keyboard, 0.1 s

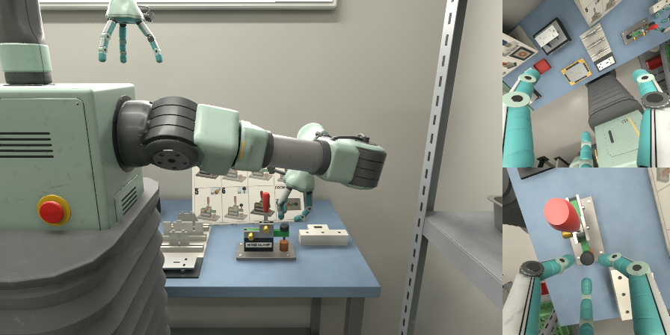R 110 420 936, -28 96 1, 68 19 71, 42, tips 0 -29 146, 26 15 147, -24 15 146. L -334 -30 966, 0 100 0, 100 0 0, 142, tips 0 82 147, 71 -41 147, -71 -41 147. Base. Camera 554, 0 28 96, 100 0 0

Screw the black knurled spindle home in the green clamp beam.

R> d3 r20 s8 i2 q5 j2
